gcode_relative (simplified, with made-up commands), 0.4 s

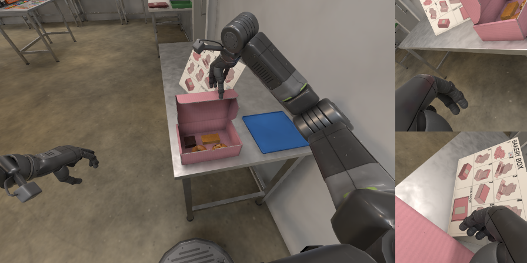R 573 -194 1066, -14 -1 -99, 99 2 -14, 80, tips 15 1 125, 21 96 126, 4 96 125, -13 97 121, -28 97 106. L 387 270 952, 7 -5 -100, -81 57 -8, 41, tips 15 -19 125, 24 -75 125, 6 -75 126, -10 -40 66, -21 -40 59. Base. Head -12 46. Camera 83 -15 1401, 66 -15 -74, -21 -98 1

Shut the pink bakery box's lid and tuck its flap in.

T1 G91 G1 X-32.3 Y-0.2 Z-43.4 A0.0 B0.0 C0.0 S79.5
T1 M100 (thumb) 0.2 -2.5 -0.4
T2 G91 G1 X0.4 Y-0.1 Z-0.1 A0.0 B0.0 C0.0 S41.3
